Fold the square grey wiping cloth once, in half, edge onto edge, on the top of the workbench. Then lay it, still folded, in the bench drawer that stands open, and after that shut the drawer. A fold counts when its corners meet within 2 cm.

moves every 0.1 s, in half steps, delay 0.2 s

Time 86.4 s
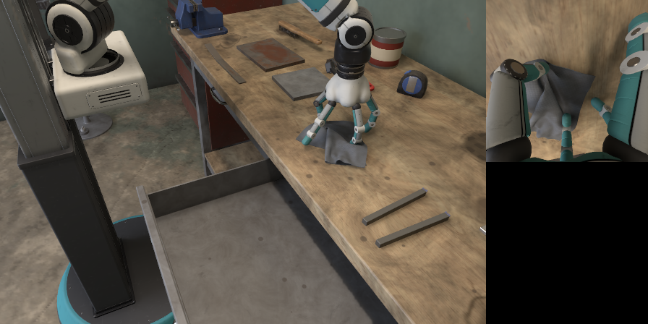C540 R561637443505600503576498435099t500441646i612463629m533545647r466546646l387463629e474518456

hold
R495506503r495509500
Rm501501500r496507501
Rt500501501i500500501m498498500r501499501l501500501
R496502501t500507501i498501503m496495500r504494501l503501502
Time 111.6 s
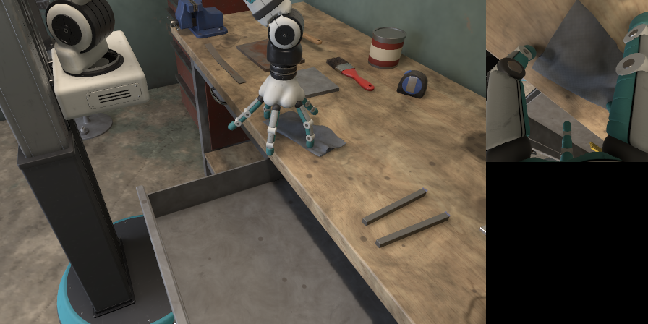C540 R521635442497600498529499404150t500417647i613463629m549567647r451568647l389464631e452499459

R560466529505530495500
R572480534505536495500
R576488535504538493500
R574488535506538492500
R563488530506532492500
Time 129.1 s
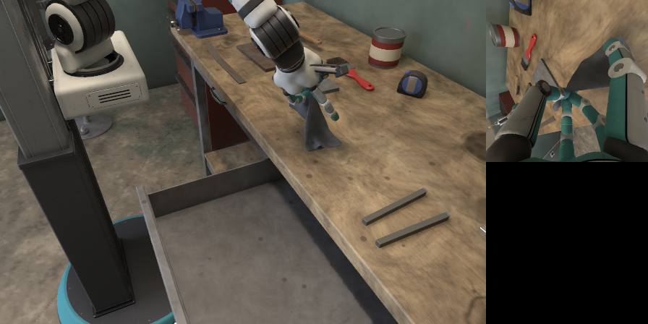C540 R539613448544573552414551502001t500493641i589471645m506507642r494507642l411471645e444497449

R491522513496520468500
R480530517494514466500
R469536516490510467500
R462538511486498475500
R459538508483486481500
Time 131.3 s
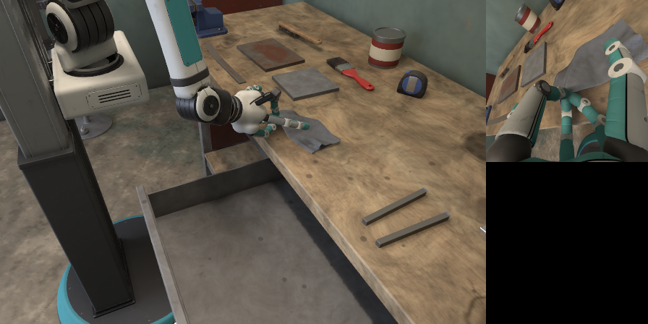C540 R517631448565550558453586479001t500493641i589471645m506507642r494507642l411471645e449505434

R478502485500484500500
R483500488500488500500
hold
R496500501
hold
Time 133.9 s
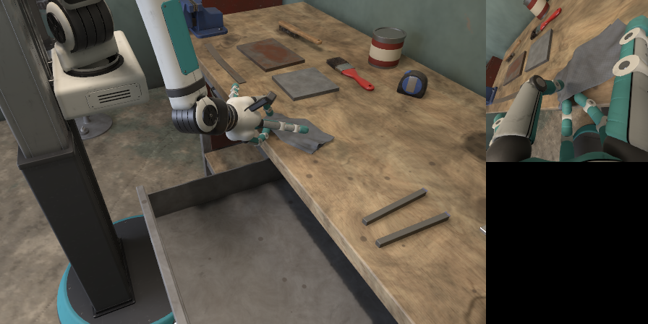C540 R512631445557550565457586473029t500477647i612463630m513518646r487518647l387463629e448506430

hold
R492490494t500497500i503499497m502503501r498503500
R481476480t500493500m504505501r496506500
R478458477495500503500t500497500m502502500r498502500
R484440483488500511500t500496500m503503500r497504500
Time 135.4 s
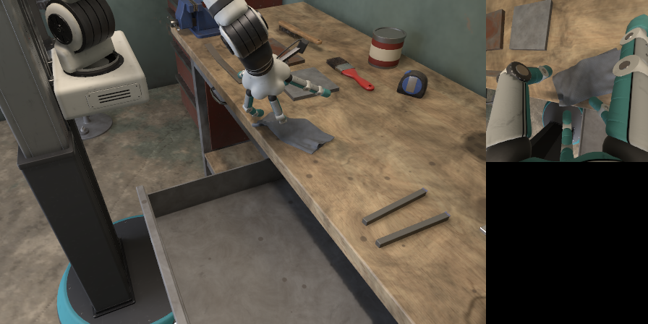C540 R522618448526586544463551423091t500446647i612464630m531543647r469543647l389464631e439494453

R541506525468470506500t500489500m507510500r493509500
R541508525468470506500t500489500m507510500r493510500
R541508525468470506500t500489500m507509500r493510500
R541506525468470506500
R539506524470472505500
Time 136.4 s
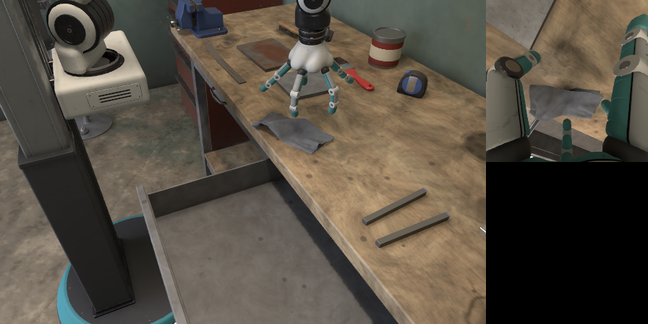C540 R541623458505600505505505400135t500425647i612464630m544560647r456561646l389464631e455501463

hold
R498500499500490500500
R497500497498468499500
R497500495495452497500
R495500495495446497500
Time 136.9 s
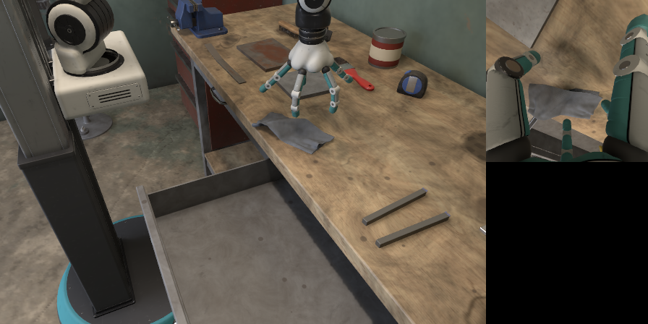C540 R540623458504600505511504401135t500424647i612464630m544560647r456561646l389464631e455501464

R495502495495444497500
R497502495495444497500
R497502495495444497500
R497500495495444495500
R495500497495446495500
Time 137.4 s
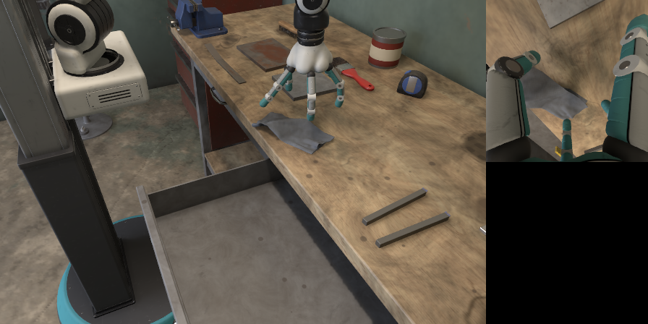C540 R540624457505600503563499422135t500424647i612464630m545560647r456561646l389464631e455500464

R495502497495446497500
R497502497493444498500
R497502497493444498500
R495504497495448497500
R495508495497454497500
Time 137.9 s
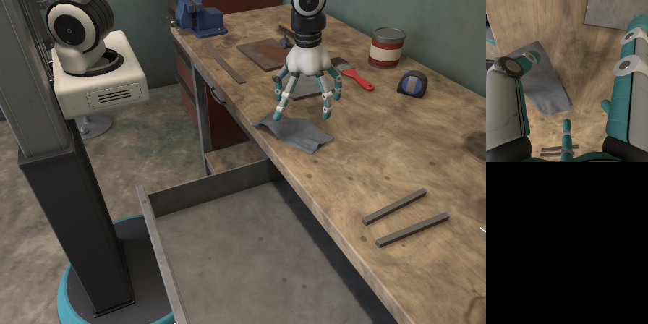C540 R539625456508600501593493464135t500424647i612464630m545560647r456561646l389464631e454500464

R496518493498466499500
R497534495
R498538499
R498532500
R498524500
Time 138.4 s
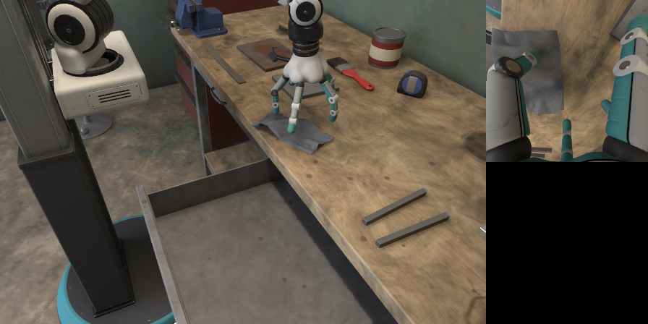C540 R539630455508600501599492489135t500424647i612464630m545560647r456561646l389464631e456501463

R498522499
R498516499
R498508500
hold
hold
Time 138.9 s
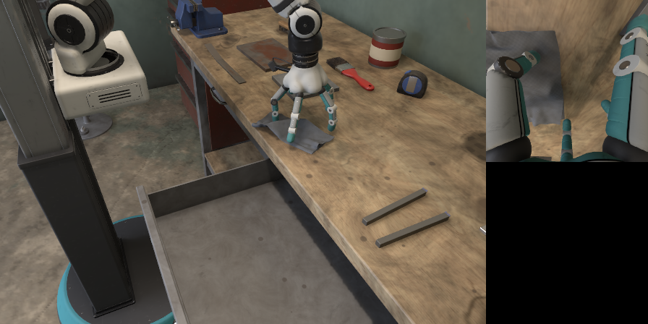C540 R539636455508600501599492488135t500424647i612464630m545560647r456561646l389464631e460504463

R496508499502500501500
R496510499503502505500
R497508497503504503500
R497506495502506500500
R495506495500506498500
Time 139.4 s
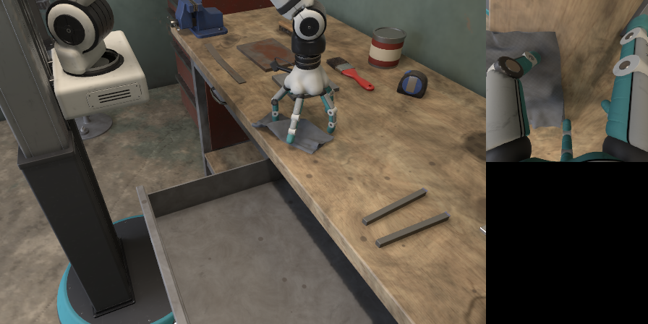C540 R539637455503600503599497487134t500425647i612464630m545560647r456561646l389464631e462505462

R495506495500506498500
R497506497502504500500
R498506499502502501500
Rt500499500
R496506499
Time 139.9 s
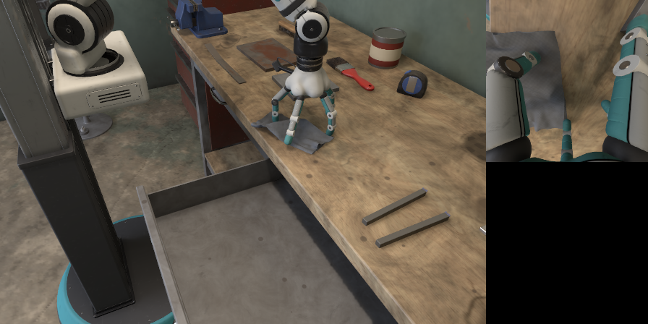C540 R539637454501600504599499483134t500425647i612464630m545560647r456561646l389464631e463506461

Rt500499500r500500501
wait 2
R500506498t500498500m501502500r499501501
R503506497502502500500t500497500r498502501
R503506495t500495500m502503500r497504501
R503506495502504500500t500497500m501502499r498503500
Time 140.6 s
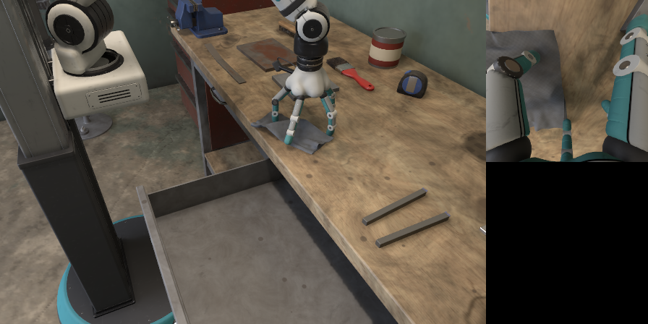C540 R539637454502600503599499483136t500423646i612464630m545561647r455561647l389464631e463506461

R503506495t500495500m502504500r497504500
Rt500498500m501502500
R501506498500502500500t500495500m503504500r496505500
R503506497t500498500m501501500r498502500
R503504495502502500500t500495499m503503499r497504499
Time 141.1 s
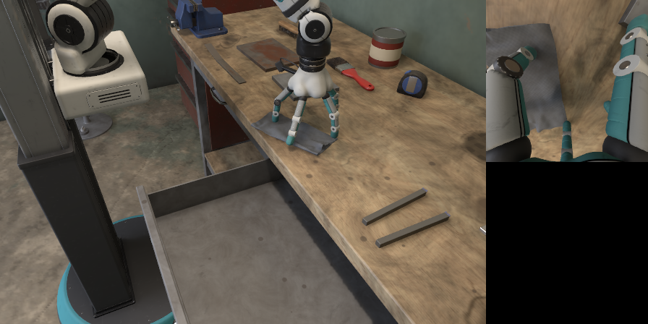C540 R540637453502600503598499480150t500417646i612464630m548566647r451568647l389464631e463507461

R501504496502502500500t500496500m502502500
Rt500497500r498503499
hold
Rt500500501r500501500
Rt500501500
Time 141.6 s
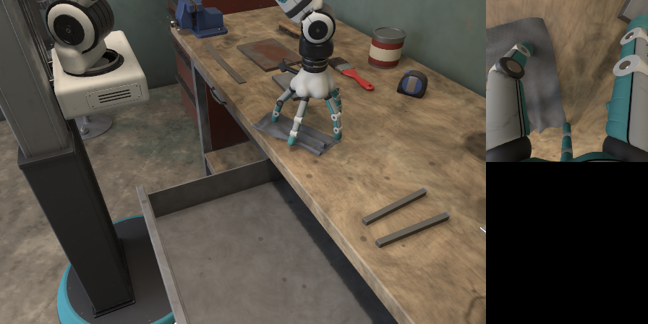C540 R541637453502600503598499479158t500412646i612464630m551569647r448571646l389464631e464508461

Rt500501500
Rt500501500i501500499m499500500r501500500
R498500499t500506502i499500500m497497501r503496502l500500499
R498484499t500509503i496501503m496495502r505493503l503501503
R500466500i495502505r504494502l506502505
R505452503t500504501i496501503l505502504
R512446505t500495498i504499496m503504498r498503498l495499495
R514452507i506498495
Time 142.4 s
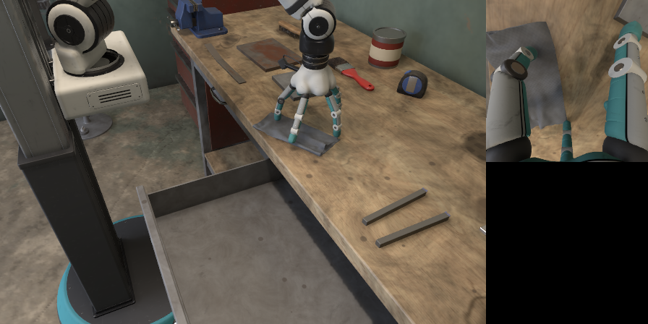C540 R542633453502600504598499479145t500420649i605466636m547565648r452565648l394465635e461505461

R514462505i508497493l493498494
R509478502
Rr499501500
R498498500
hold
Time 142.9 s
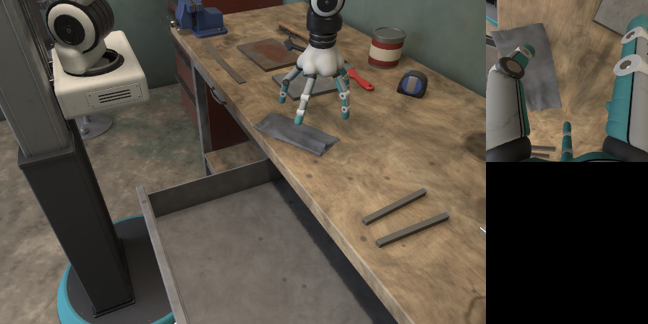C540 R545624454502600504598499479155t500414646i612463630m550569646r450569647l387464629e460504462

R496498501500502498500t500503500i501500499m499498500r501498500
R486494503495506495500t500507500m497495500r503495500
R477490508488512493500t500509500m495493500r505493500
R474486510486514491500t500510500m494492500r506492500
R474488510486514491500t500508500m494491500r506492500
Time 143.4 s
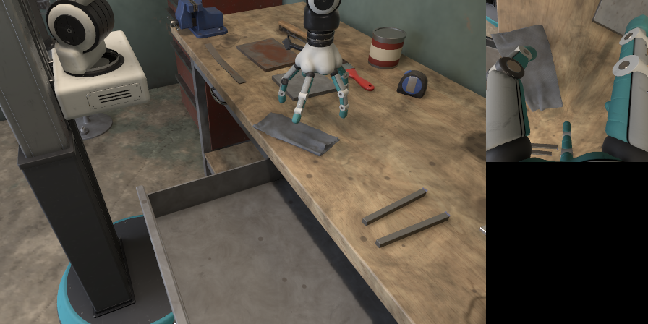C540 R543623455505600499597495475143t500421646i611464631m547564647r453565647l387464629e456501464

R474488510487514491500t500506500m493491500r507491500
R474488510487514491500t500505500m493491500r507491500
R474488510486514491500t500505500m493491500r507491500
R472488511486514491500t500506500m493491500r507491500
R474488510486514491500t500508500m493491500r507491500
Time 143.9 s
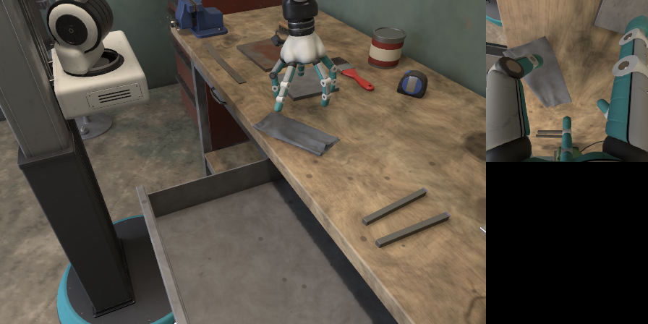C540 R536620457513598485592483464114t500432646i611464631m537551646r463551647l387464629e447496468

R473490509486516491500t500508500m493490500r507491500
R473492509486516491500t500509500m493490500r507491500
R474492510485514489500t500508500m493490500r507490500
R474496510486514491500t500509500m493491500r507490500
R473498509487514491500t500509500m493491500r507490500
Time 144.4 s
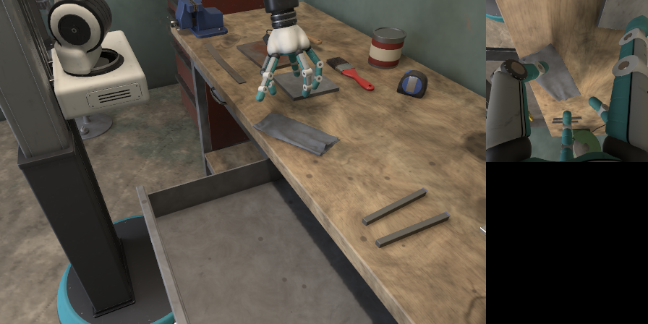C540 R530617460518594471585471455086t500443647i611464631m528538647r472539647l387464629e442494471

R475500508487514489500t500510500m497496500r503495500
R477500508488512486500t500511500m497496500r503496500
R477502508490512486500t500511500
R477502508490512484500t500501500m499498500
R477504508490512484500t500505498i501500499m496494498r504494498l503501502
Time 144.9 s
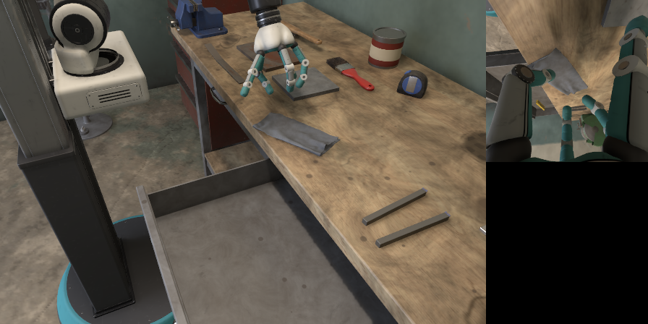C540 R524617462523588458575456450060t500458647i611464631m521529647r479529647l387464629e437492474

R477506508490512484500t500503500i502499498m500499500r500499500l500499500
R477508506490512484500l499499499
R477510508490510484500t500503501
R477510508490510484500t500503499i501500499m498498499r502497499l501501501
R477512508492512483500t500501500i501500499m501501500r500501500l500501500
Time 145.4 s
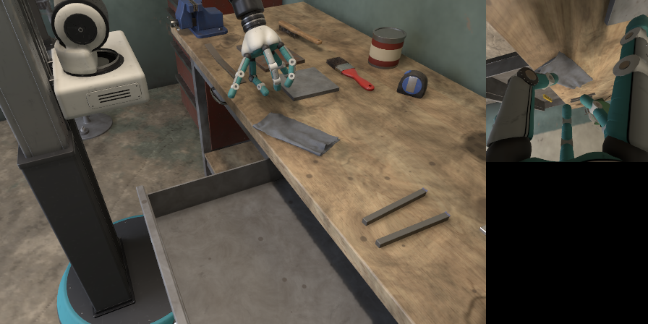C540 R518619464532578446560439447052t500465646i612463630m519527646r480527647l387463629e436492478

R479510505491512482500l499500499
R479510505489512482500i502499498m501502501
R479512507490512484500
R477512508490512484500
R477512506490510484500i501500499
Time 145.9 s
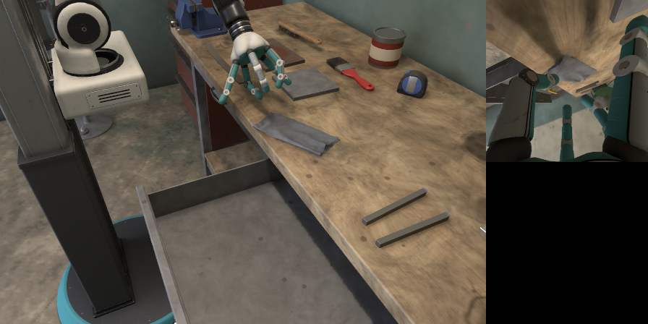C540 R513622466537567436543426448052t500466646i612463630m520528647r480527647l389464631e440494483

R479512507490510484500
R481510507490512484500
R481510505492510485500
R488506501496506493500i502499498
R496500499
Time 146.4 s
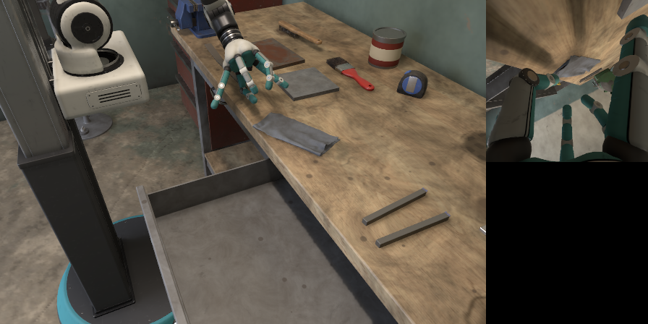C540 R507625468539555426526417452052t500466646i611464631m520528647r480528647l388464630e445498491

R498498499500500500500
Ri501500499
hold
hold
hold
R499500494
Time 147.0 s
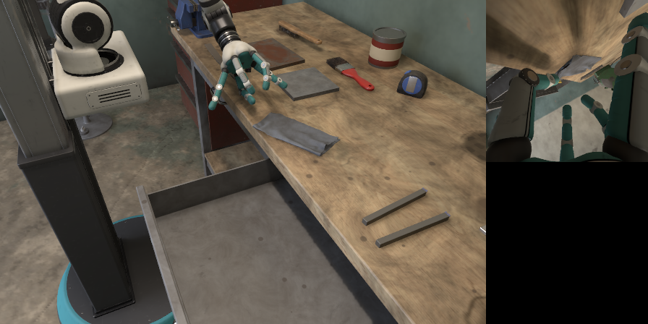C540 R507625468539554426525416452052t500466646i612464630m520528647r480528647l388464630e445499492

hold
hold
hold
R504498491508492508500
R511496485516484517500
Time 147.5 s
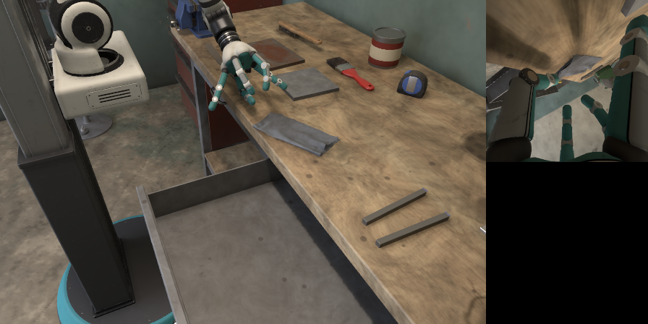C540 R507625468539554426525416452052t500466646i611464631m520528647r480528647l388464630e446499492

R512496481521482520500
R512498483524480521500
R515498484524480521500
R514498482522480521500
R514498482522480521500
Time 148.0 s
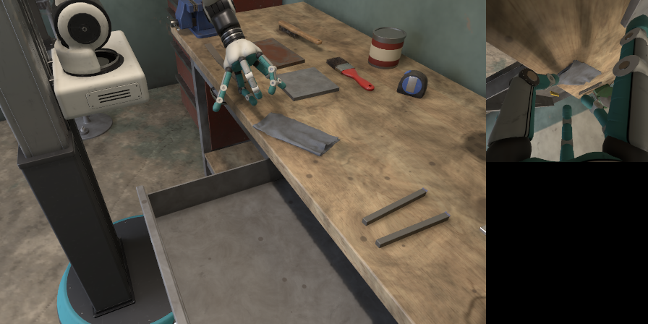C540 R510626465539571442546430445052t500466646i611464631m520528647r480528647l388464630e439494483

R515496484522480521500
R513496485522480521500
R513498485522480521500
R515498484521480520500
R515498484519482518500
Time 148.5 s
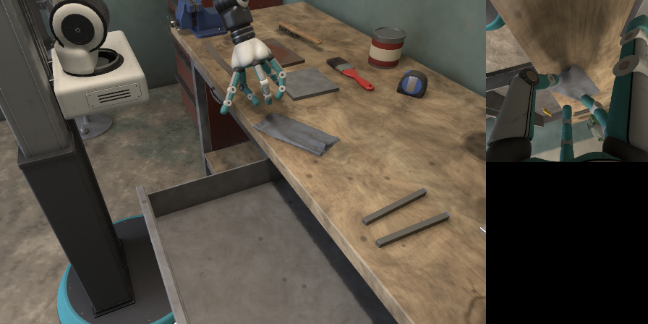C540 R514626462530589467570456444052t500466646i611464631m520528647r480528647l388464630e432490472

R513500485519482518500
R511500485519480520500
R511502487519480520500
R511508487522480521500
R510518489521482520500
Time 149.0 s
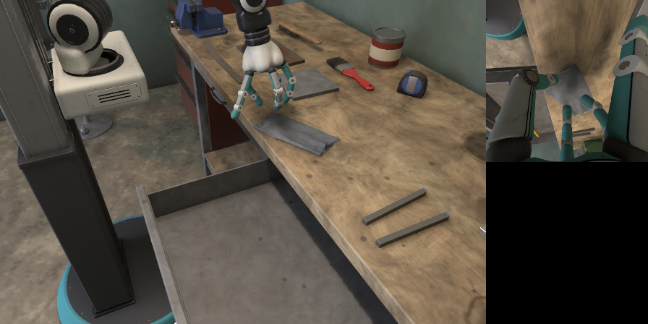C540 R517626458517598488585479451052t500466646i611464631m520528647r480528647l388464630e436491468

R507532494518484516500
R503538497513486511500
R500534498
R498526499502498501500
R498522499
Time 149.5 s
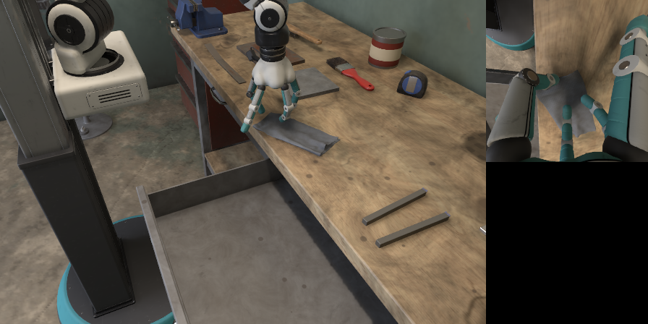C540 R519634457505600503592497461052t500466646i611464631m520528647r480528647l388464630e447496464

R498516499
R498508499
hold
hold
R499506496503500497500t500502501m499497500r501498501l499499499
R499506494507500494500t500503500m498497499r501498500
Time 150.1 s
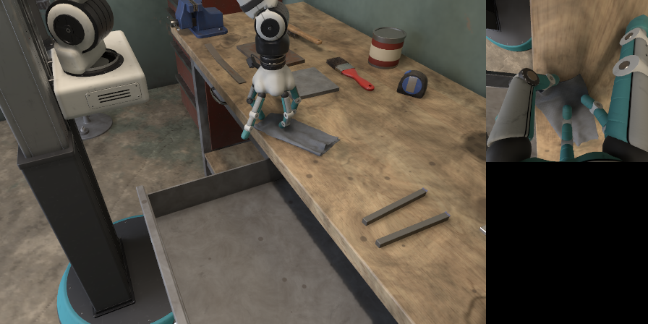C540 R519637457505600503592497461052t500466646i611464631m520528647r480528646l388464630e450498463

R501506494t500509497i499500501m495492497r505493498l501500501
R502506493t500516493i496501504m491488494r508489494l505502504
R502506493t500515494i493502506m492489495r508489495l508503507
R501502494i493502506r505492497
R501498494t500505499i493502505m497496499r503495499l506502505
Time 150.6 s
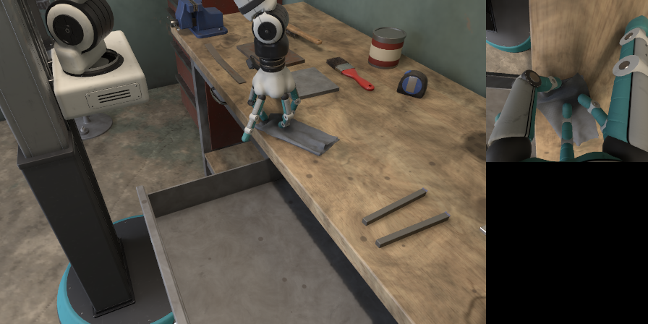C540 R520638456507600506592496461029t500478642i609465633m513518643r487519643l391465633e450498462

R501496494i495502504m497497499l506502505
R502498493t500503500m497497500r502497500
R502498493t500503499i496501503m498497499
R501498494t500503499i498501501m498497499r502497499
R501498494t500503499m498497499r502497499
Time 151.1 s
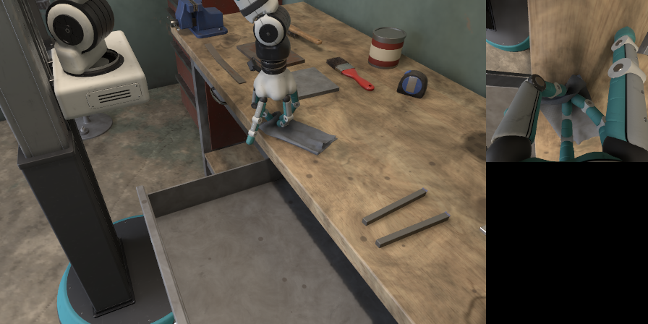C540 R520638455507600506592496461013t500486640i601467639m508512641r491512641l401468640e451498461

R501498496
R501498496t500502500i503499498
R501500494t500502500m499498500r502498500
R502500493t500502500m498498500
Rt500503499r502497499
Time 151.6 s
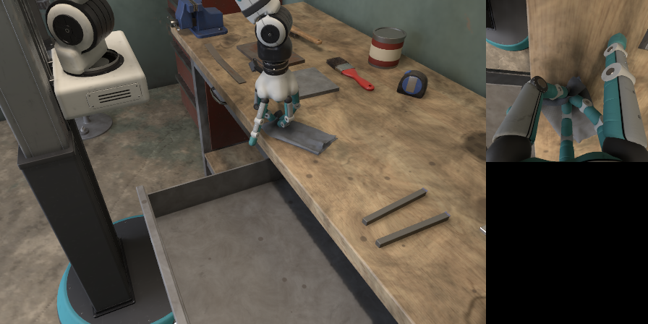C540 R521638454507600506592496461007t500489639i595469643m507509640r493510641l402468641e451498461

R499498496t500503499m497497499r502497499
Rt500503499r502497499
Rt500503499
Rt500504499m497497498r503497498
R500498500
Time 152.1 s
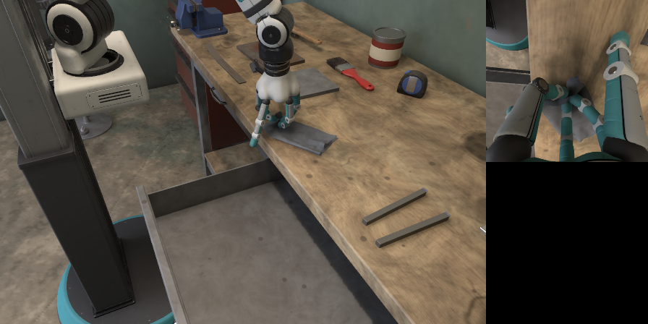C540 R522638452507600506592496461004t500490641i598468642m506508642r494508642l402468641e451499460

R501486498499500502500t500505498m497496498
R501472498495500505500r503496498
R503464497493500506500
R503464497493500506500t500505497m496495497
R501466498495500505500r503495497
R501470498495500505500
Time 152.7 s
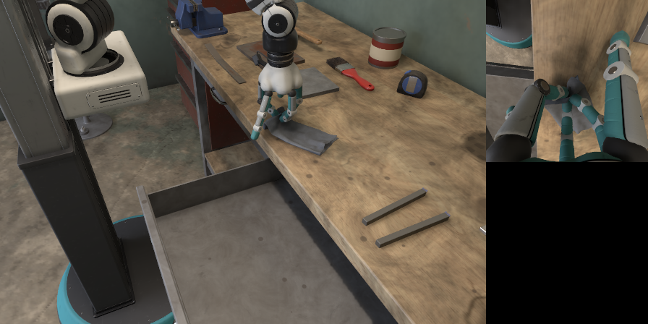C540 R522631452503600502592498461003t500491641i598468642m506508642r494508642l402468641e449497462

R500482498t500506497
R500494498499500502500
R500498498
Rm496494497r504495497
hold
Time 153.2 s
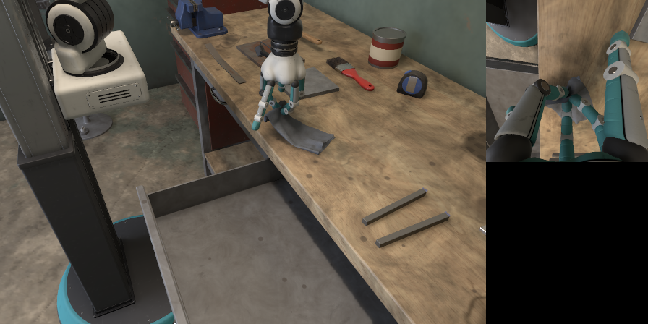C540 R523628451500600500592500461003t500491642i598468642m506508643r494508642l402468641e448497462

Rm496494496
R496498501t500507496
R497498503m495494496r504494496
hold
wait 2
R509470486t500508496
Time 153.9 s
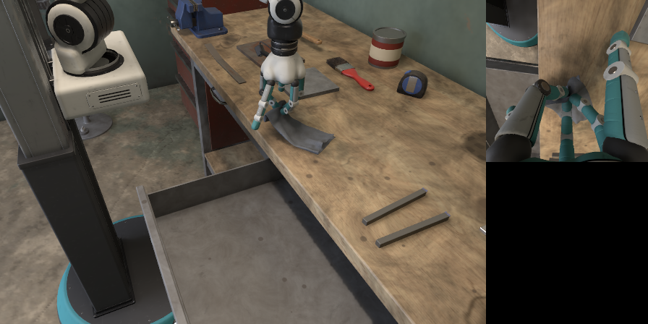C540 R523627452500600500592500461003t500491642i598468642m505507643r494508643l402468641e448497463

R521442474
R524428465r505494496
R523426459t500508495m495493495
R520428446500504500500
R512436429500508500500r505493495
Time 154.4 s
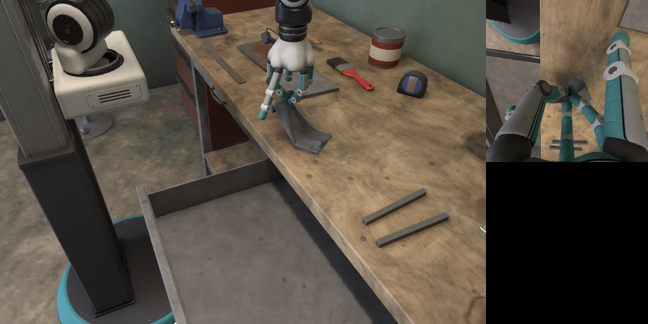C540 R527616446500600500592500461003t500491643i598468642m506508644r494508643l402468641e445495462

R500446414500512500500
R490456401500514500500
R487460396500514500500
R487462394500514500500
R485466395498514500500
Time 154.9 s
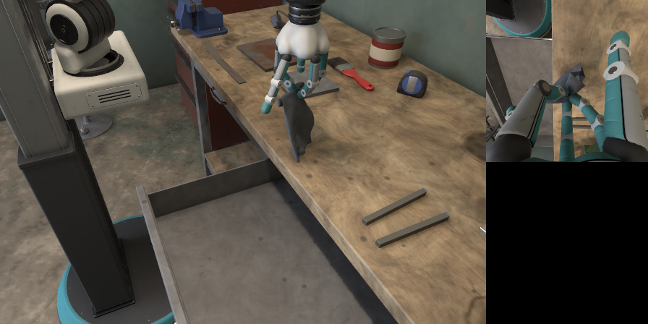C540 R529601424500600500588500453003t500491643i598468642m506507644r494508643l402468641e442494457

R482474393498516500500
R480486394498516500500
R478500392498514500500
R474514395498514500500
R471524398500514500500
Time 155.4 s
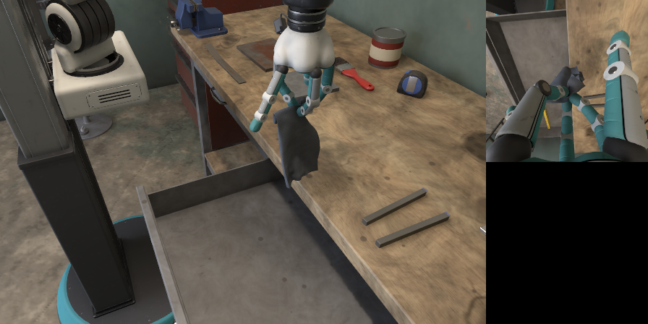C540 R524595393500600500580500440003t500491643i598468641m506507644r494508643l402468641e444498445

R471530398500514498500
R471532398498514499500
R470532400498514500500
R470534402498514500500
R475542405498514500500m494493495
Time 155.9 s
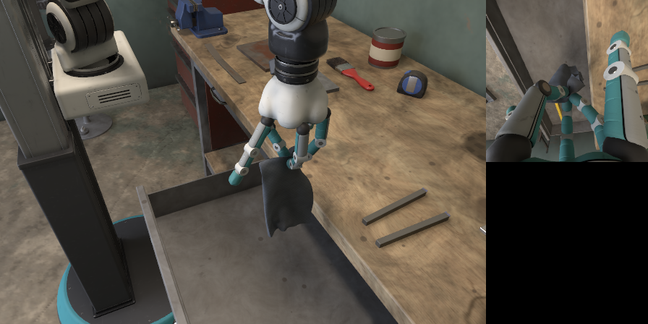C540 R517602367500600501572500431003t500491643i598468641m506507644r495508643l402468641e446504434

R480550410498512500500
R489558422498508499500
R497566437
R504574448
R504578458
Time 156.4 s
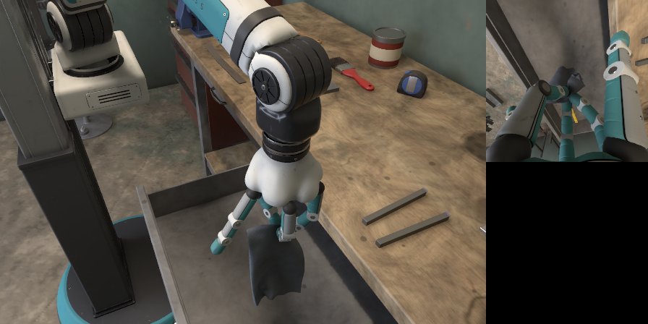C540 R513618342500600500565500424003t500491643i598468641m506507644r495508643l402468641e451520415

R499578480
R489574507
R480560538
R475546558
R473540566
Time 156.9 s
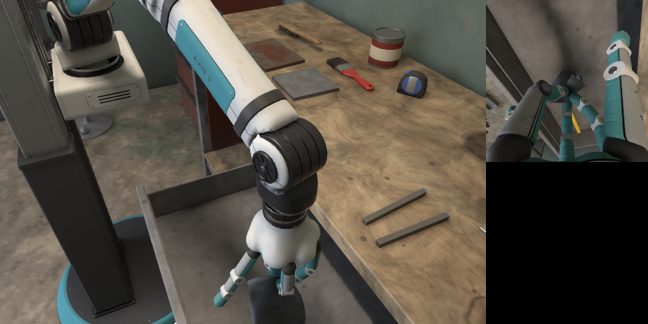C540 R511638339500600500565500424003t500491643i598468641m506507644r495508643l402468641e454528410

R470540565
R472540562
R473540560
R473540560
R473540560
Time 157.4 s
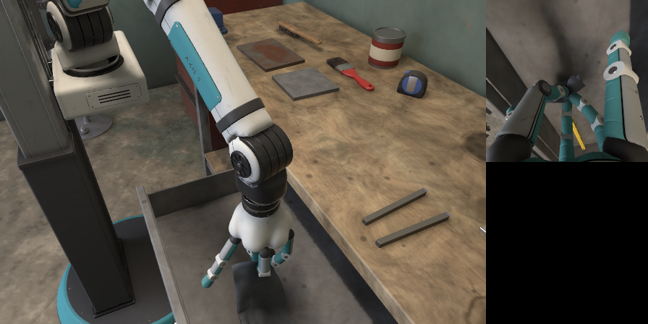C540 R504650356500600499565499424003t500491643i598468641m506507644r495508643l402468641e453521415

R475540558
R478538553
R479536550
R479538548
R478538546
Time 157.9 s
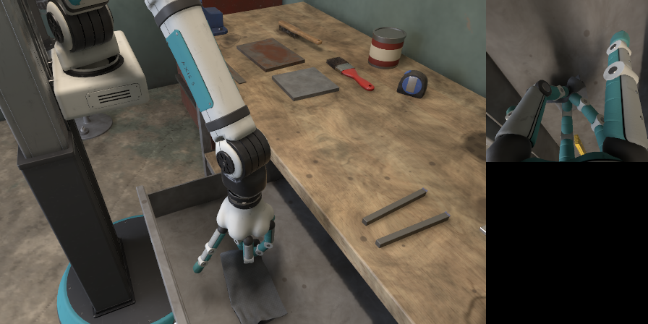C540 R498661370500600499565499424003t500491643i598468641m506507644r495508643l402468641e454519418

R480536546
R485532539
R488528528
R490524519
R493522514
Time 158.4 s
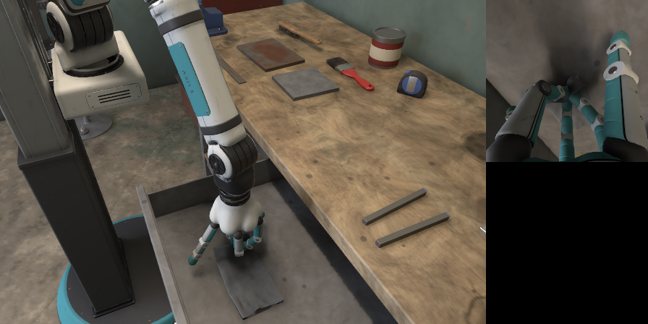C540 R494671381500600499565499424003t500491643i598468641m506507644r495508643l402468641e456521419

R495520512
R496518509
R496510507
hold
R499500502
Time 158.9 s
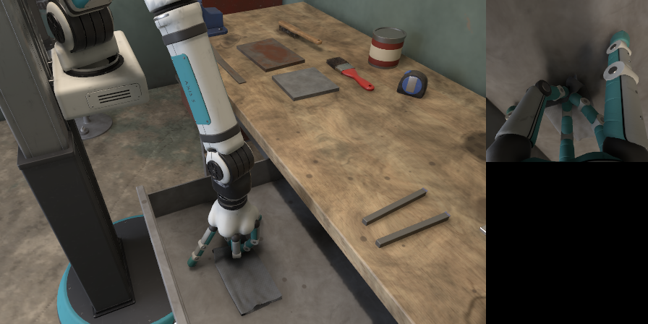C540 R493676383500600500565500424003t500491643i598468641m506507644r495508643l402468641e458523418

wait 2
R497500505
R498498507t500507496m495494496r504495497
R498498507502500500500t500504498m497496497r502497498
R498500507t500503499m497497498r502498499
R498500507501500498500t500501500i504498497m499499499r500499500l496499497
